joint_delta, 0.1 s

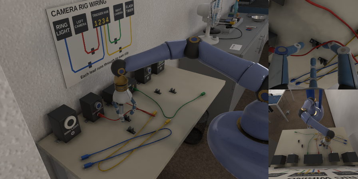R joints 19 77 74 75 -73 79 -127, 603 162 821, 0 0 -100, -100 0 0, 59, tips 0 -37 147, 32 19 147, -32 19 147. Torso joints 502. Base. Camera 72 730 1456, 53 -66 -54, -80 -60 -5

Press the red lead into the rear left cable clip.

R503506495501495493497501t500500500i500500500m500500500 B500500500
